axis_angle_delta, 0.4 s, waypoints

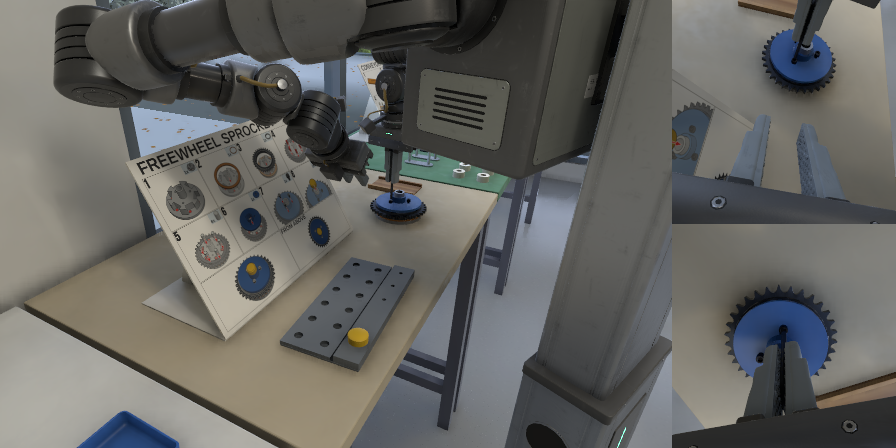R 420 -115 981, -1 1 -100, 97 22 0, 5. L 374 38 1030, 24 -66 -71, -94 -34 0, 24. Base. Camera -264 600 1358, 70 -56 -45, -63 -78 0

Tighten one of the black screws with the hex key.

right position: -0.1 0.0 -0.6; rotation: 0.00 0.00 -1.00 18.1; gripper: 0.0
left position: 0.0 0.0 0.0
base: 0.0 0.0 0.0
